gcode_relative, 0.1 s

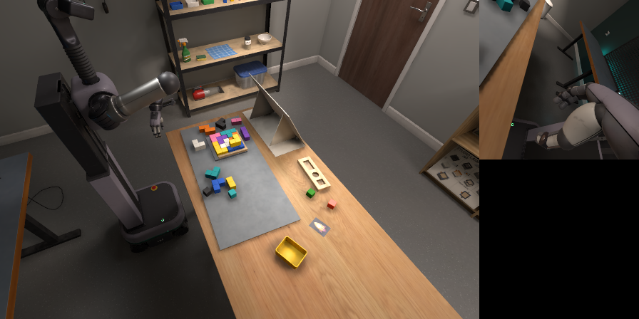R 249 -39 919, 0 0 -100, -50 -87 0, 51, tips 13 8 104, 20 71 106, 6 72 105, -8 34 55. Base. Camera 248 -1102 1820, 26 60 -76, 91 -41 -1

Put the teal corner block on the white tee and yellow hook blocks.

G91 G1 X5.5 Y-10.7 Z2.1 A0.1 B0.0 C-6.5 S49.6
M100 (thumb) 0.0 2.4 -0.4
